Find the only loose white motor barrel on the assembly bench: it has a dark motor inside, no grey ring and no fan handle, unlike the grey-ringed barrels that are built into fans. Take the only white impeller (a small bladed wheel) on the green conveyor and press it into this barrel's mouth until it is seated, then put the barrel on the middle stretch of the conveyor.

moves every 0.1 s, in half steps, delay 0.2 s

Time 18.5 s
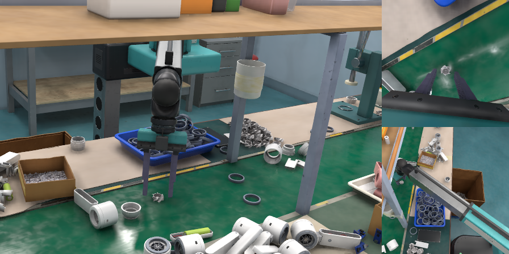C522 R495671535500598478600500500056e495602575

hold
hold
R500500500500500500475
hold
hold
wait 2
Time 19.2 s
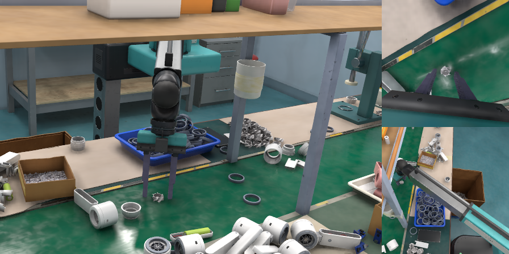C522 R495672534500598478600500500036e495602575

hold
R497492503
R491476509
R478456520
R463440534
R446440550
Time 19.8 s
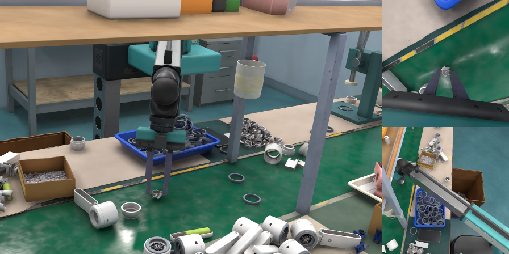C522 R493667536500598478600500500033e493598577

R433446562
R427458572
R420464577
R417470580
R416474583
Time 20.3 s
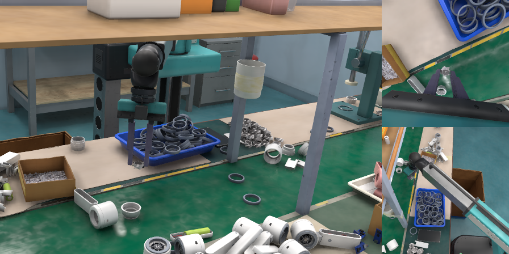C522 R475654553500598478600500500033e477586593

R418482582
R419492579
R418500578
R418504578
R420506581
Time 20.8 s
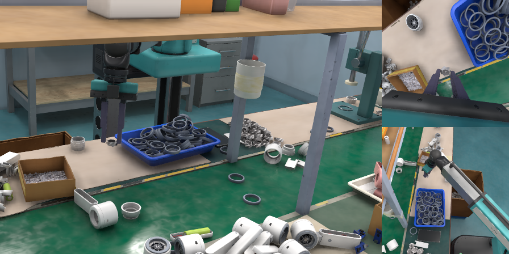C522 R454650574500597478600500500033e459583614

R422512585
R424518580
R429522571
R442522556
R461522539
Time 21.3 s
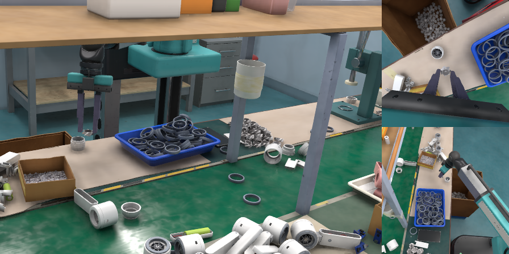C522 R433654595500597478600500500033e442586634

R477520523
R486514513
R493508505
hold
hold
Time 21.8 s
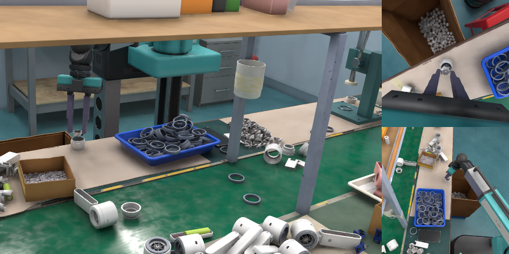C522 R427658601500598478600500500033e437590639

hold
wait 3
R501504502
R502508504
R502510504
R501508502
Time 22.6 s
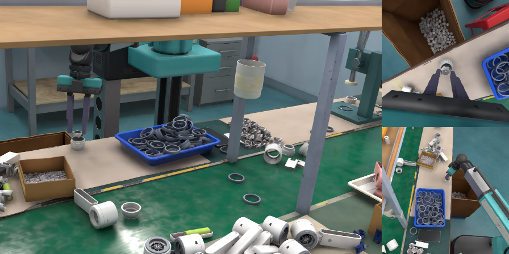C522 R427659601500598478600500500033e437591639

R503508501
R503510501
R500510500
R500510500
R500510500
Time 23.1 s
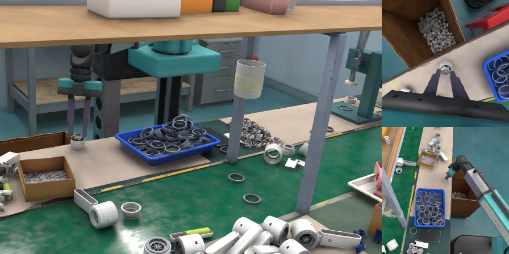C522 R427661601500598478600500500033e437593640

R502508499
hold
hold
R500500500
hold
hold
R500500500500500500509
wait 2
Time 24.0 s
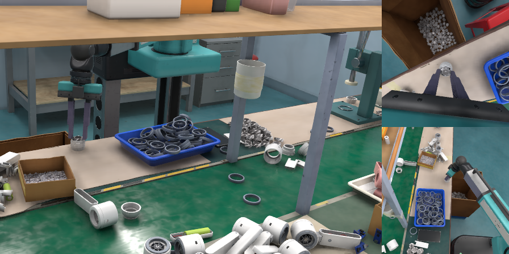C522 R427663601500598478600500500033e437594640

hold
R500494500
R499484498
R501482497
R502490499
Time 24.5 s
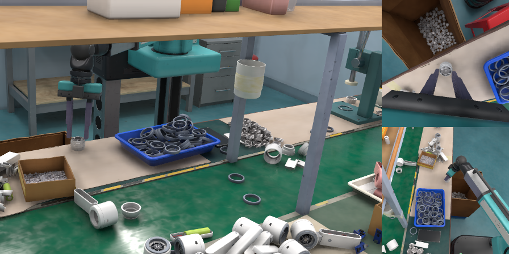C522 R427662601500598478600500500042e437593640

hold
hold
R500500500
R500500500502500499460
R501502502509500500460
R499504503515500500460
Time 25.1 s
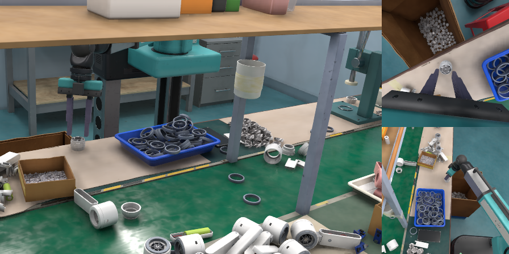C522 R428660601500598479600500500042e437592639

R499506503520500500500
R500506504520500500473
R501506506520500500500
R501506506520500500500
R502508504
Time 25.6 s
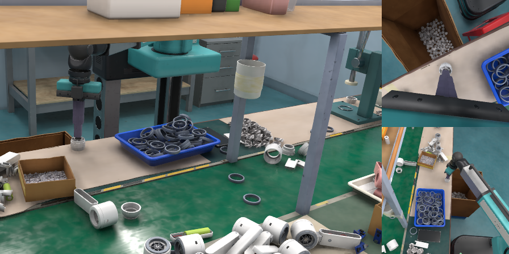C522 R428662602500600494600500500000e437592630

R501508502504500500500
R501506502
R500506500
R500508500
R500508500
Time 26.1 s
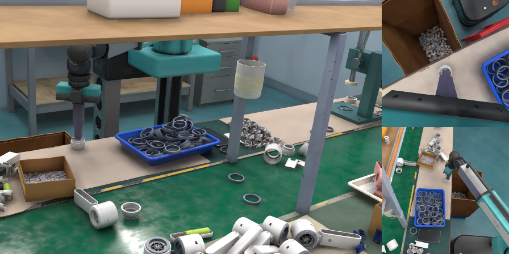C522 R428664603500600500600500500000e437593626

hold
hold
R499498498497500499540
R499490498494500501540
R500486496487500501540
R500486496482500499540
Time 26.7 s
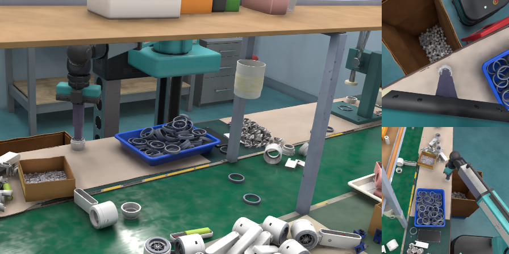C522 R428663603500600498600500500000e437593628

R500494496482500499540
R500498496483500501522
R500500496485500500500
R499502498487500499500
R501508497491500500500
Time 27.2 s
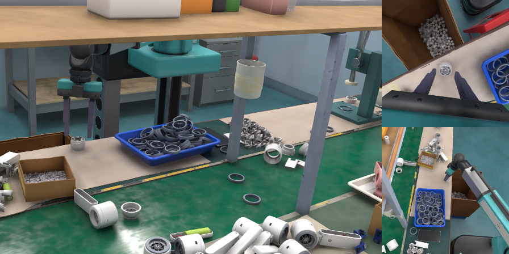C522 R428661602500599483600500500060e437592637

R502514499
R501520497
R498526496
R497528499
R498524501
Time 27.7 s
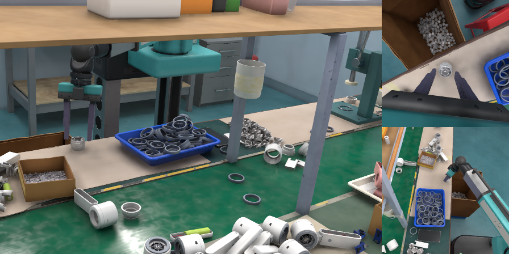C522 R428666601500598479600500500060e437596639

R501514502
R502506499
hold
R500502500
hold
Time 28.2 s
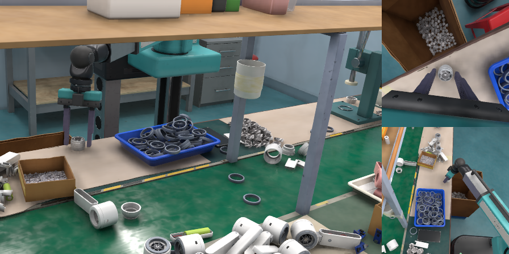C522 R428669601500598479600500500060e437599639

hold
hold
R500500500500500500480
hold
hold
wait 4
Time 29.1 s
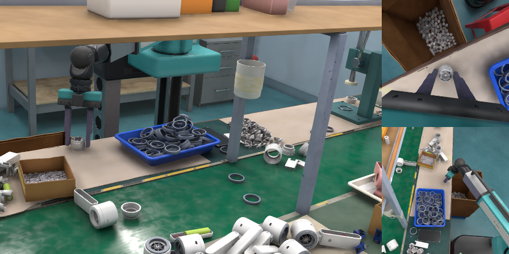C522 R428669601500598479600500500044e437600639

R500498500500500500495
R502490499
R507474495
R518454486
R530434474
R543426459
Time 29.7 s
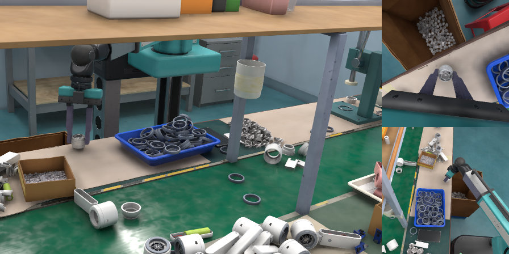C522 R429664600500598479600500500044e439595638

R556430444
R568442431
R574454419
R577468416
R579480417500498500500
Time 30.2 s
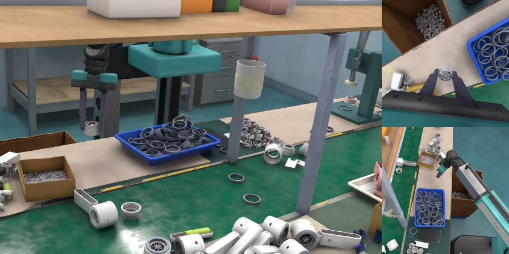C522 R444648585500598480600500499044e451581623

R583488420
R584492419
R584500419
R583510420
R579522421
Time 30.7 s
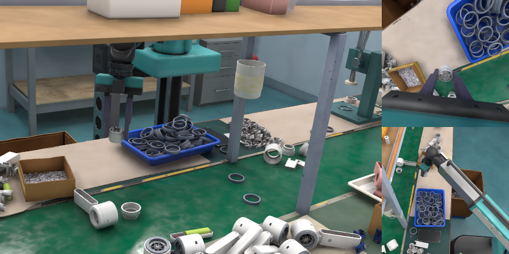C522 R466645564500598480600500500044e470578602

R577532422
R576542425
R575552427
R565560434
R549566448
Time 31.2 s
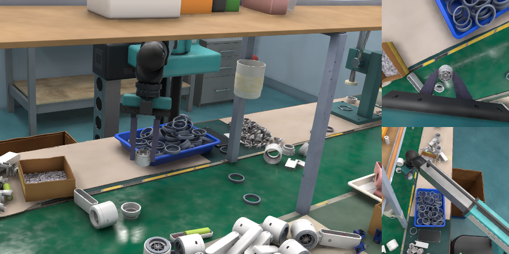C522 R487654543500598480600500500044e487586583

R534558463
R520544480
R510528489
R505518496
R502510499
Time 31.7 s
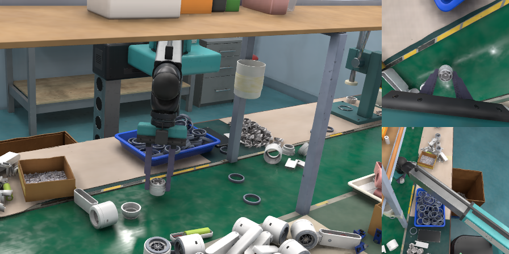C522 R495667535500598480600500500044e495598574

hold
hold
hold
R500504500
R500510500
R500514500
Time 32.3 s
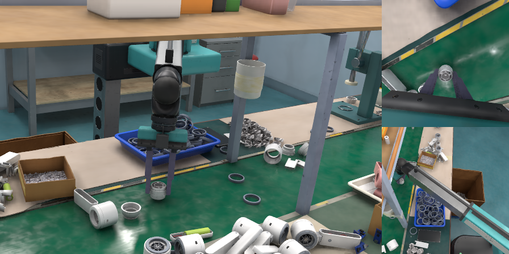C522 R495669535500598480600500500044e495600574

R500512500
R500508500
R498506501
R498508501
hold
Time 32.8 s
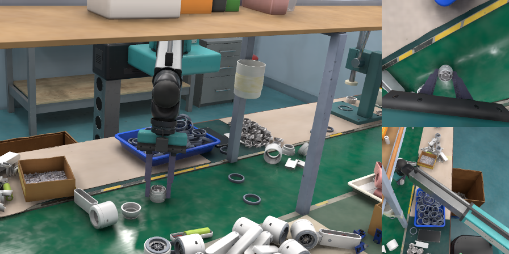C522 R495671535500598479600500500044e495602574

hold
R500500500500500500500
hold
hold
hold
R500502500500500500515
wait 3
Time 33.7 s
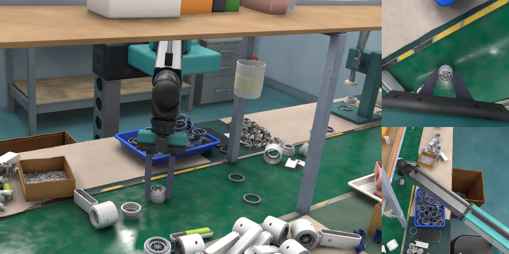C522 R495671535500598479600500500044e495602574

R500494500
R500480504
R500462509
R498440514
R497426523
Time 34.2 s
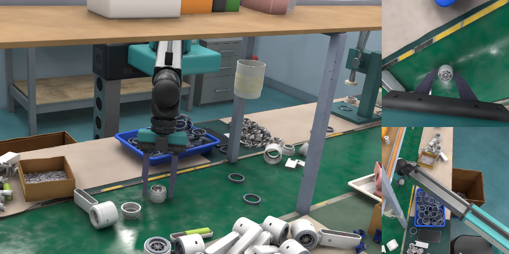C522 R495669535500598479600500500059e494598575

R497424538
R498432551
R499440557
R499450553
R501460541
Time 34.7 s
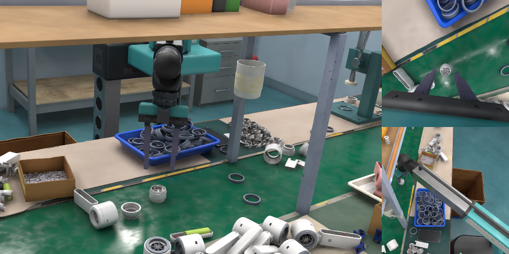C522 R494651544500598479600500500059e494582586

R500474529
R499488513
R499496503
hold
hold
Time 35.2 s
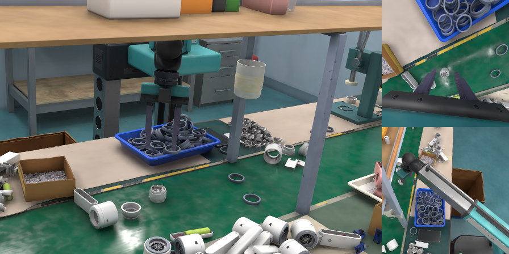C522 R494643553500598479600500500059e494577592

hold
hold
hold
hold
hold
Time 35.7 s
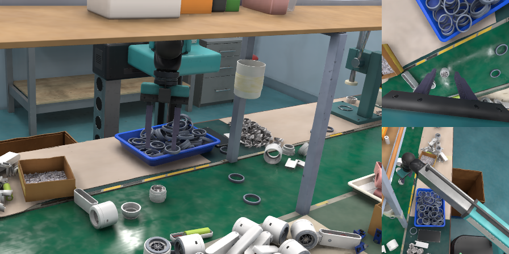C522 R494643552500598479600500500059e494577592

hold
hold
hold
hold
hold
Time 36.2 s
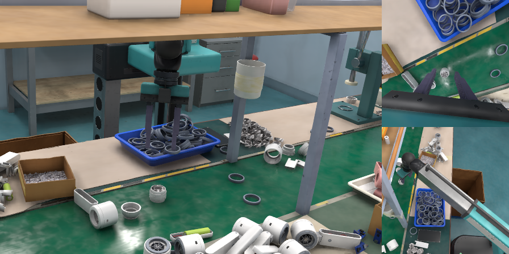C522 R494643552500598479600500500059e494577592

done
